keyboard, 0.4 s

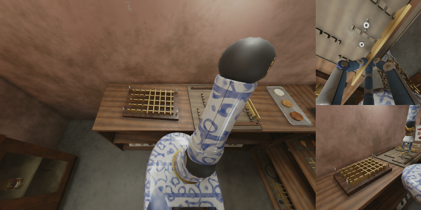R 388 624 337, 0 100 1, 2 1 -100, 0, tips 0 -11 145, 4 5 145, -5 5 144. Base. Head 0 57. Camera 728, 0 84 54, 100 0 0

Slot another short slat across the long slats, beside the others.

> a94 r33 w22 q17 z42
